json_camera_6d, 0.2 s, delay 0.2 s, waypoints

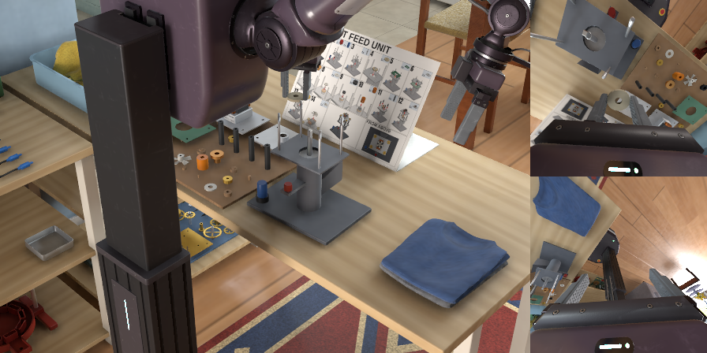R 333 -92 1412, -36 85 39, -2 41 -91, 110. L 74 -201 1929, 2 84 55, -95 -16 27, 40. Base. Camera 1914, -1 -83 -55
{"right": {"position": [0.333, -0.092, 1.412], "rotation": [0.932, 0.339, 0.131, -0.020, 0.407, -0.913], "gripper": 0.110}, "left": {"position": [0.074, -0.201, 1.929], "rotation": [-0.308, 0.525, -0.793, -0.951, -0.155, 0.266], "gripper": 0.040}, "base": [0.000, 0.000, 0.000]}

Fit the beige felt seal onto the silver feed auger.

{"right": {"position": [0.333, -0.091, 1.412], "rotation": [0.934, 0.333, 0.133, -0.014, 0.405, -0.914], "gripper": 0.110}, "left": {"position": [0.082, -0.224, 1.851], "rotation": [-0.471, 0.491, -0.733, -0.882, -0.244, 0.403], "gripper": 0.030}, "base": [0.000, 0.000, -0.001]}
